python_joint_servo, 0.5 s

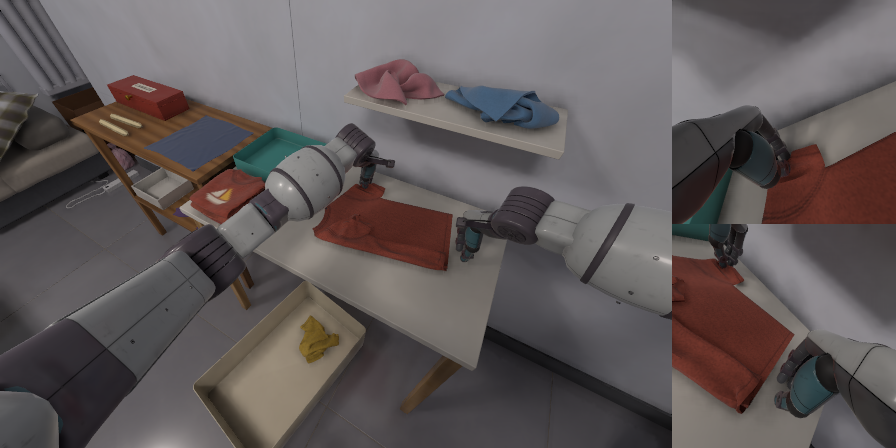R joints 95 54 -88 107 44 -62 64, 727 -227 775, -11 -1 -99, 99 0 -11, 14, tips 21 41 153, 30 75 155, 6 75 155. L joints 78 15 -45 67 23 -63 30, 958 70 771, 4 0 -100, -100 8 -4, 0, tips 21 -53 151, 28 -71 154, 5 -66 152. Torso joints 430. Base. Head 12 48. Camera 216 17 1382, 65 14 -74, 21 -98 0
right.servo_j([1.659, 0.941, -1.543, 1.865, 0.764, -1.091, 1.125])
right.gripper.move(0.014)
right.move_thumb(0.021, 0.041, 0.153)
right.move_index(0.030, 0.075, 0.155)
right.move_middle(0.006, 0.075, 0.155)
left.servo_j([1.360, 0.268, -0.787, 1.168, 0.402, -1.108, 0.528])
left.gripper.move(0.000)
left.move_thumb(0.021, -0.053, 0.151)
left.move_index(0.028, -0.071, 0.154)
left.move_middle(0.005, -0.066, 0.152)
torso.move(0.430)
base.move(0.000, 0.000, 0.000)
head.move(0.209, 0.837)

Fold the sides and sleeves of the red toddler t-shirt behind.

right.move_index(0.030, 0.076, 0.155)
right.move_middle(0.005, 0.075, 0.154)
left.servo_j([1.317, 0.307, -0.779, 1.285, 0.346, -1.099, 0.578])
left.move_thumb(0.026, -0.081, 0.138)
left.move_index(0.029, -0.048, 0.145)
left.move_middle(0.007, -0.059, 0.149)
head.move(0.209, 0.838)
